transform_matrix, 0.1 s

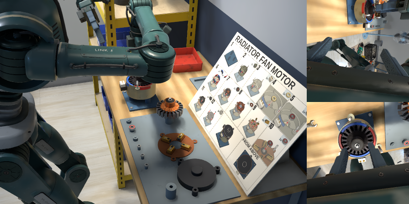R 396 29 138, 0 0 -100, -2 -100 0, 46. L 289 247 178, 19 -79 -59, -24 -62 75, 110. Base. Camera 139 -965 711, 24 78 -57, 96 -29 1
right matrix: 1.000 -0.017 -0.003 0.396 -0.017 -1.000 -0.003 0.029 -0.003 0.003 -1.000 0.138; gripper: 0.046
left matrix: 0.954 -0.235 0.188 0.289 0.002 -0.619 -0.786 0.247 0.301 0.750 -0.589 0.178; gripper: 0.110
base: 0.000 0.000 0.000

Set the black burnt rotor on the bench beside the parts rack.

right matrix: 1.000 -0.017 0.001 0.395 -0.017 -1.000 -0.001 0.030 0.001 0.001 -1.000 0.134
left matrix: 0.954 -0.235 0.188 0.289 0.002 -0.618 -0.786 0.247 0.301 0.750 -0.589 0.178
